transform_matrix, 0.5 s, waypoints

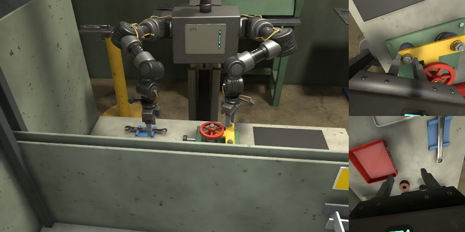R 628 -240 149, 0 0 -100, -100 6 0, 72. L 536 120 115, 0 0 -100, 85 -53 0, 31. Camera 1691 -22 1019, -80 -8 -60, -7 100 -4
right matrix: -0.064 -0.998 0.002 0.628 -0.998 0.064 0.001 -0.240 -0.001 -0.002 -1.000 0.149; gripper: 0.072
left matrix: 0.532 0.847 0.003 0.536 0.847 -0.532 -0.003 0.120 -0.001 0.004 -1.000 0.115; gripper: 0.031

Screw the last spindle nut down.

right matrix: -0.063 -0.998 -0.003 0.628 -0.998 0.063 0.000 -0.240 0.000 0.003 -1.000 0.149
left matrix: -0.592 0.806 -0.001 0.536 0.806 0.592 -0.005 0.119 -0.003 -0.003 -1.000 0.116
